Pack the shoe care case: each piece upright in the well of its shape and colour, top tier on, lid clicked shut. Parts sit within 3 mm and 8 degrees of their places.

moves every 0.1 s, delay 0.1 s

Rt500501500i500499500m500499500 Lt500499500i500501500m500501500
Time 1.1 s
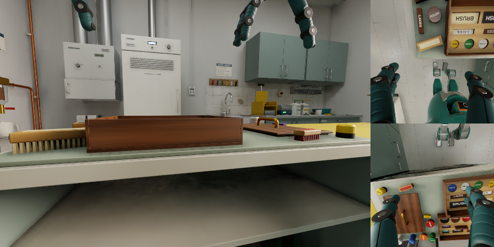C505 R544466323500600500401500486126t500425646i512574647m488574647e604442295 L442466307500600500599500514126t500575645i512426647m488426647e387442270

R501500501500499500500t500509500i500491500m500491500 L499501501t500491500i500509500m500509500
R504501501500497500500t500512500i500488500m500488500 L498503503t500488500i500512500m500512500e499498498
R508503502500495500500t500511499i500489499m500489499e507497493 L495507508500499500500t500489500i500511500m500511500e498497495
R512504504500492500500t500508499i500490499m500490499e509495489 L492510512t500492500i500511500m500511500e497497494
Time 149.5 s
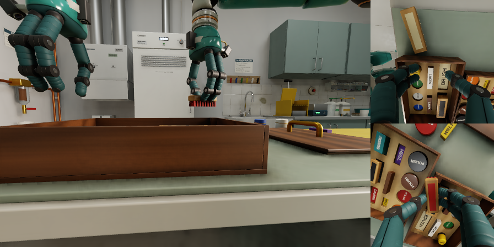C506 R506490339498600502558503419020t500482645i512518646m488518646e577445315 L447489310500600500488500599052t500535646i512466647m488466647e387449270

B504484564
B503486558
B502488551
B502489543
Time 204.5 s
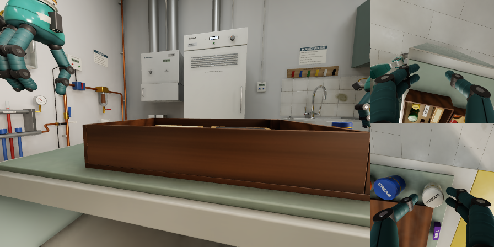C505 R643509353500600500600500494055t500463645i512535646m488535647e623459282 L430488323500600500505500600051t500535646i512467647m488467647e381452270

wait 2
Rt500505500i500495500m500495500
hold
Rt500505500i500495500m500495500
Rt500505500i500495500m500495500
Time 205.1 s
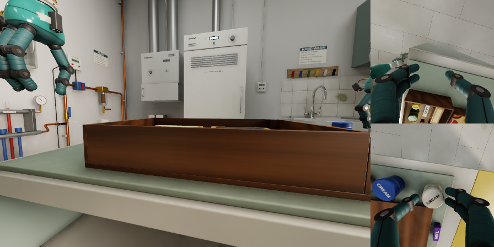C505 R643509353500600500600500494047t500467646i512532647m488531647e623459282 L430488323500600500505500600051t500535646i512467647m488467647e381452270

Rt500505500i500495500m500495500
Rt500505500i500495500m500495500
Rt500505500i500495500m500498500
Rt500502500i500499500
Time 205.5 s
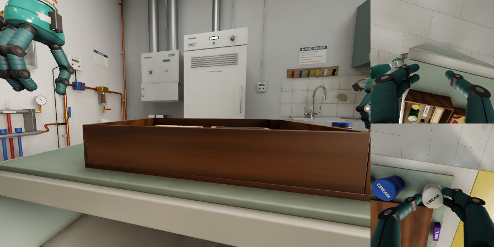C505 R643509353500600500600500494038t500472646i512527647m488527647e623459282 L430488323500600500505500600051t500535646i512467647m488467647e381452270

Rt500506498i500497499m500495499
Rt500510497i500493498m500492498
Rt500511496i500491497m500490497
Ri500492498
Rt500511497i500491498
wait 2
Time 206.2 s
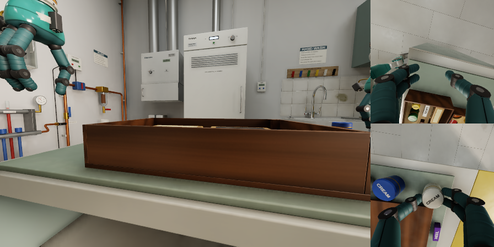C505 R643509353500600500600500494036t500473645i512526646m488526646e623459282 L430488323500600500505500600051t500535646i512467647m488467647e381452270

hold
R500496500
R499491500
R499482500
R499475500
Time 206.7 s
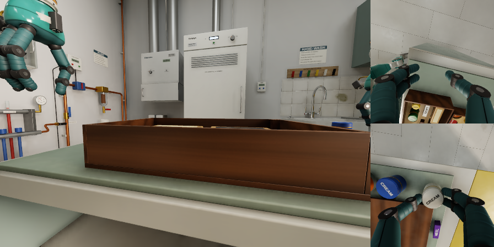C505 R643505353500600500600500494036t500473645i512526646m488526646e622458282 L430488323500600500505500600051t500535646i512467647m488467647e381452270

R497468498
R492466496500499500500
R480474491500498500500
R468487486499498500500
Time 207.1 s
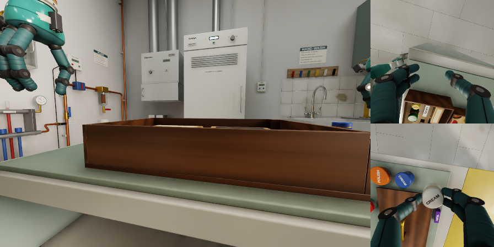C505 R639492351500600501600500496036t500473645i512526646m488526646e622454281 L430488323500600500505500600051t500535646i512467647m488467647e381452270

R463495482499498500500
R461498482500497500500
R460500482500497501500
R460500483500497501500
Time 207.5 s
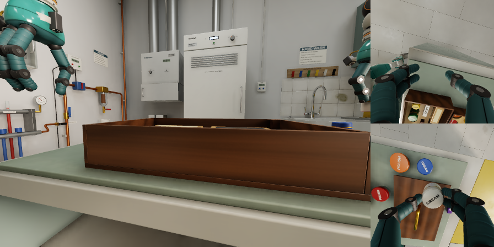C505 R622491344501600500600499500036t500473645i512526646m488526646e627452271 L430488323500600500505500600051t500535646i512467647m488467647e381452270

R460500483
R460501483499498501500
R460501483499497501500
R461500484500497501500
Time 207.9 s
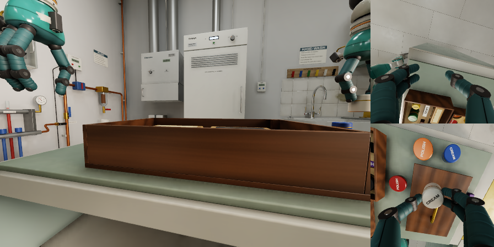C505 R604491336501600500600499504036t500473645i512526646m488526646e629451268 L430488323500600500505500600051t500535646i512467647m488467647e381452270

R460500483500497501500
R460500482
R461501483499498500500e497496505
R461500484499497500500
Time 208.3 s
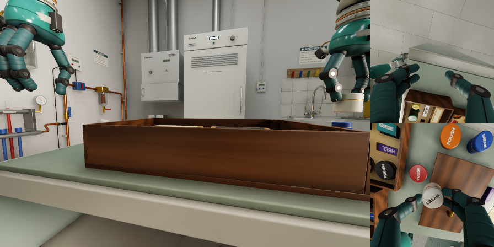C505 R587491329501600500600499507036t500473645i512526646m488526646e628450269 L430487323500600500505500600051t500535646i512467647m488467647e381452270

R462499484500497501500
R462499482500497501500
R462498482
R461499483499498500500
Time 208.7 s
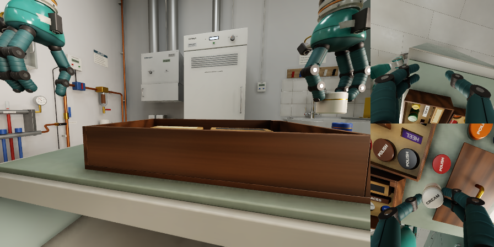C505 R567490320500600501599500512036t500473645i512526646m488526646e623449274 L427486321500600500504500600051t500535646i512467647m488467647e379450268

R461500482499497500500e487497518
R460500482500497501500e485495519
R460499482500497501500e483497522
R461500483500497500500e480497524
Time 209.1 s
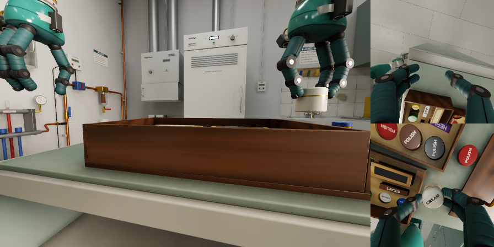C505 R552491313500600500599500516036t500473645i512526646m488526646e619448284 L430487323500600500505500600051t500535646i512467647m488467647e381451270

R462501484499498500500e477497524
R461500483499498501500
R461500483500497501500
R462500483500497500500
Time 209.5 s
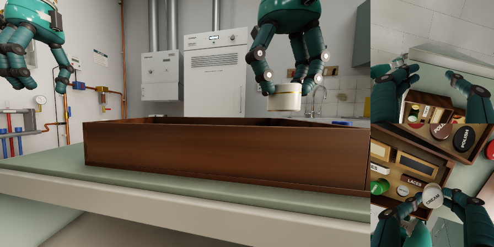C505 R535491306500600500598500519036t500473645i512526646m488526646e607446295 L430487323500600500505500600051t500535646i512467647m488467647e382452270

R462501482500497500500
R462502482
R465509485500498501500e468497517
R471518489e473502515
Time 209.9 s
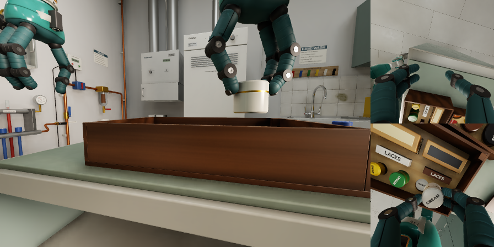C505 R518493298500600500597500523036t500473645i512526646m488526646e592445304 L430487323500600500505500600051t500535646i512467647m488467647e382452270

R483523494500499500500e484508511
R494524498e495510506
R500519499
R500510500
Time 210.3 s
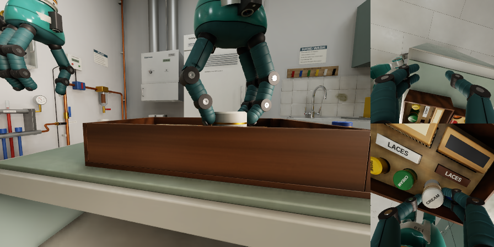C505 R514502297501600500597499524036t500473645i512526646m488526646e587448308 L430487323500600500505500600051t500535646i512467647m488467647e382452270

R500506500
hold
hold
hold
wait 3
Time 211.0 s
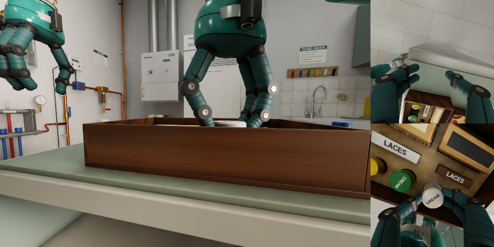C505 R514504297500600500597500524036t500473645i512526646m488526646e587450308 L430487323500600500505500600051t500535646i512467647m488467647e381452270

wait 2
R500500500
R499502500
R498504500
R499504500
R499503501
R500503500
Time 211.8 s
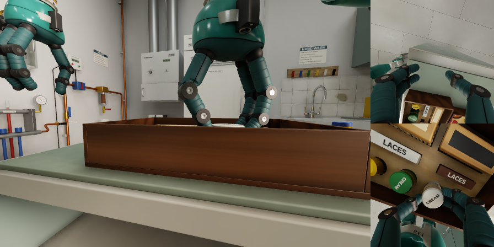C505 R513506297500600500597500524036t500473645i512526646m488526646e587451308 L430487323500600500505500600051t500535646i512467647m488467647e381452270

R500503500
R500503500
R500503499
R500503499
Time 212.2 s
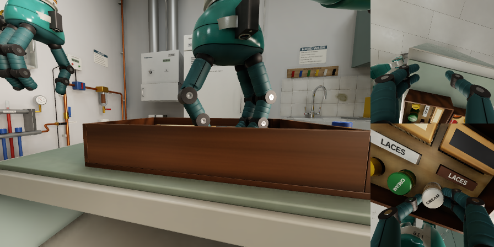C505 R513507297500600500597500524036t500473645i512526646m488526646e587451308 L430487323500600500505500600051t500535646i512467647m488467647e381452270

R500502500
hold
R500500500
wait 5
Rt500507498i500494499m500494499
Rt500502500i500499500m500499500
Rt500499500i500501500m500501500
Rt500498500i500502500m500502500
Rt500497500i500503500m500503500
Ri500503500
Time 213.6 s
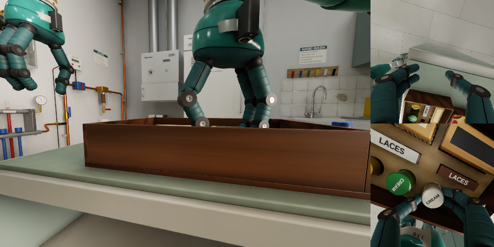C505 R513508297500600500597500524042t500470645i512529647m488529647e587452309 L430487323500600500505500600051t500535646i512467647m488467647e381452270

Rt500498500
Rm500501500
Rt500499500i500501500m500501500
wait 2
R500496501
R500491501
R501484500
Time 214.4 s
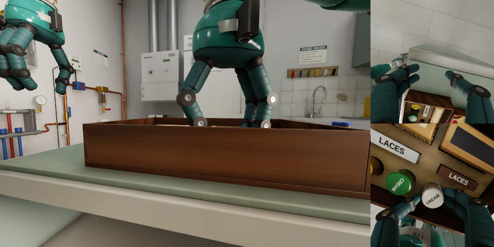C505 R513506297500600500597500524045t500468645i512531647m488530647e587451308 L430487323500600500505500600051t500535646i512467647m488467647e381452270

R502479501t500496500i500504500m500504500
R510476507500499501500t500495500i500505500m500505500
R519478512499498501500
R529486516499497500500
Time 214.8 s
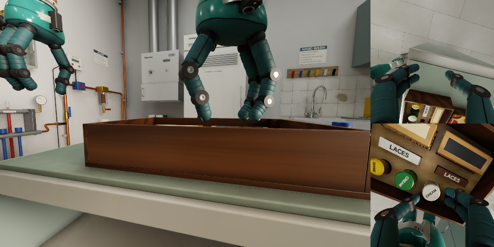C505 R516497299499600500597501525052t500465645i512534647m488534647e592447305 L430487323500600500505500600051t500535646i512467647m488467647e381452270

R533495518500496500500
R535499520500496500500
R534500521500496500500e530503480
R535499521500496500500
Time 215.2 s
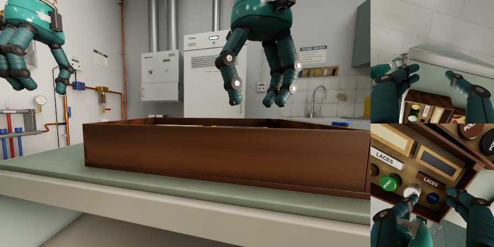C505 R531495307499600499595501530055t500464645i512535647m488535647e606449297 L430487323500600500505500600051t500535646i512467647m488467647e381452270

R535498521500496500500
R536499521500496500500
R536500521500497500500
R535500521500497500500
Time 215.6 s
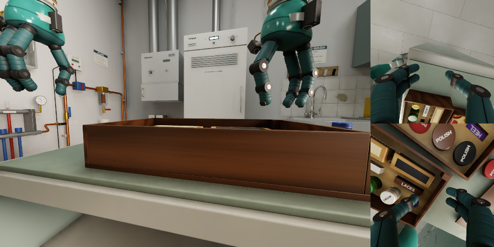C505 R547495316498600499593502536055t500464645i512535647m488535647e616451288 L430488323500600500505500600051t500535646i512467647m488467647e381452270

R534500520500496500500
R534501520500496500500
R535501521500496500500
R536501521500496500500
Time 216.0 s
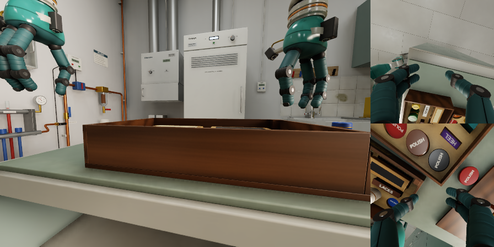C505 R562495325497600498591503541055t500464645i512535647m488535647e622453281 L430488323500600500505500600051t500535646i512467647m488467647e381452270

R536501521501496500500
R535502521501497500500
R535502521500497500500
R535500520500496500500e501498497
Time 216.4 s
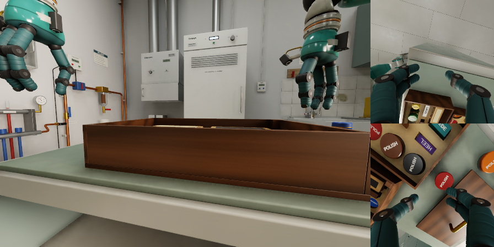C505 R578495335497600498589504546055t500464645i512535647m488535647e624453278 L430488323500600500505500600051t500535646i512467647m488467647e381452270

R535499521500496500500
R535498521500496500500
R535499521500496500500
R535499521501496500500
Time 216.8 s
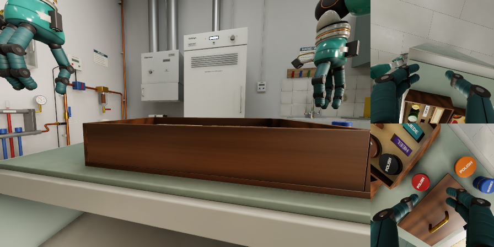C505 R594494344496600497586505552055t500464645i512535647m488535647e624453279 L430487323500600500505500600051t500535646i512467647m488467647e381452270

R536499520501496500500
R536500520500496500500
R535501521500497500500
R534501520500497499500
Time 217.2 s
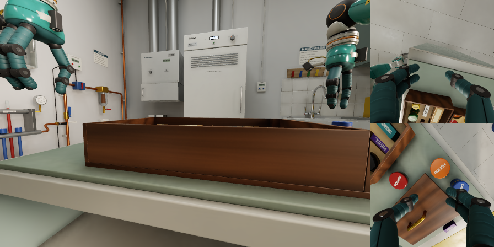C505 R610494353495600497582506557055t500464645i512535647m488535647e621455284 L430487323500600500505500600051t500535646i512467647m488467647e381452270

R531502518500496499500
R522510513
R512517508
R505516503
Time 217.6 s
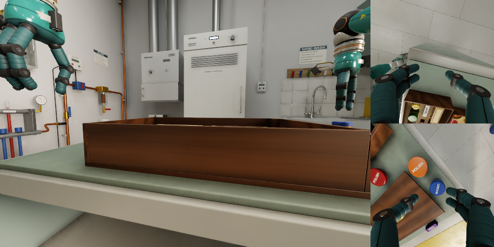C505 R621497359495600496580506560055t500464645i512535647m488535647e616457289 L430487323500600500505500600051t500535646i512467647m488467647e381452270

R501511501
hold
R500501500
hold
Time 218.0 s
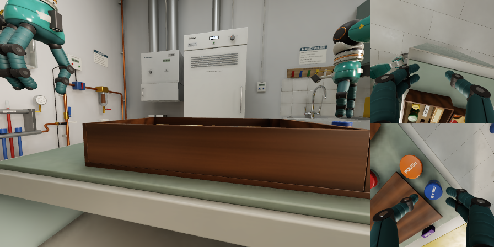C505 R622501360496600497580505560055t500464645i512535647m488535647e617458289 L430487323500600500505500600051t500535646i512467647m488467647e381452270

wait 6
R500501500
R499503500
R499505500
R500505500
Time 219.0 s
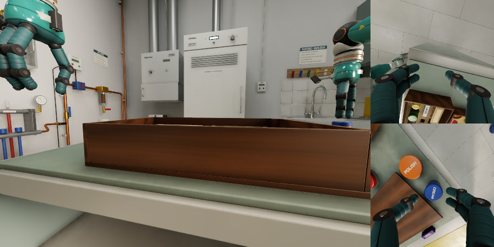C505 R622503360496600497580505560055t500464645i512535647m488535647e617459289 L430487323500600500505500600051t500535646i512467647m488467647e381452270

R500505500
R500506500
R500506500
R500506500
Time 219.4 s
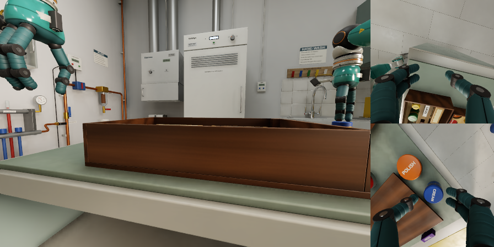C505 R622505360496600497580505560055t500464645i512535647m488535647e618459289 L430487323500600500505500600051t500535646i512467647m488467647e381452270

R500505500
R500505500
R500505500
R500505500
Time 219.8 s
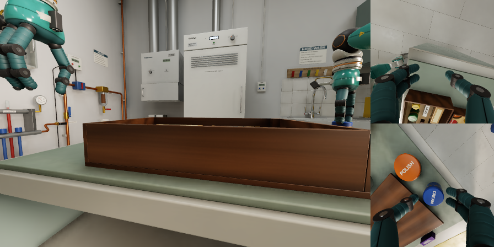C505 R622507360496600497580505560055t500464645i512535647m488535647e618460288 L430487323500600500505500600051t500535646i512467647m488467647e381452270

R501504500
hold
R500500500
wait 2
Rt500505500i500495500m500495500
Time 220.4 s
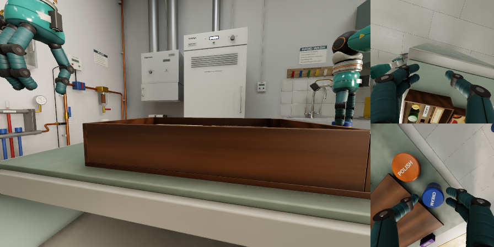C505 R622508360496600497580505560054t500464645i512535647m488535647e618460288 L430487323500600500505500600051t500535646i512467647m488467647e381452270

hold
Rt500505500i500495500m500495500
Rt500505500i500495500m500495500
Rt500505500i500495500m500495500
Rt500505500i500495500m500495500
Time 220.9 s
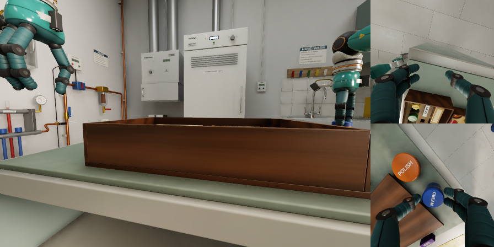C505 R622508360496600497580505560042t500470646i512529647m488529647e618460288 L430487323500600500505500600051t500535646i512467647m488467647e381452270

Rt500505500i500495500m500499500
Rt500502500i500499500m500498500
Rt500506498i500496499m500495499
Rt500510497i500492498m500491498
Rt500511496i500491497
Rt500511497i500490498m500490498
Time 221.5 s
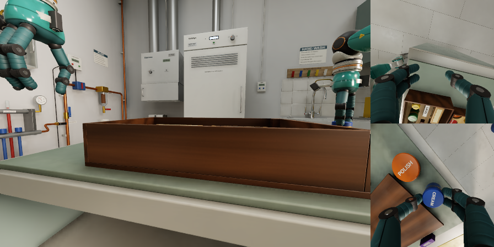C505 R622508360496600497580505560036t500474645i512526647m488527647e618460288 L430487323500600500505500600051t500535646i512467647m488467647e381452270

hold
Ri500491498
Rt500511497
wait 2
R500496499
R500491499
R500484500
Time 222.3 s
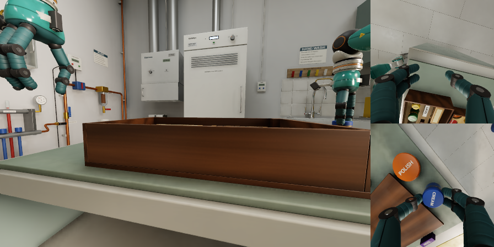C505 R622507360496600497580505560036t500473645i512526647m488527647e618460288 L430487323500600500505500600051t500535646i512467647m488467647e381452270

R499478499
R497470499500499500500
R495466497500498500500e494485502
R485473490500494500500
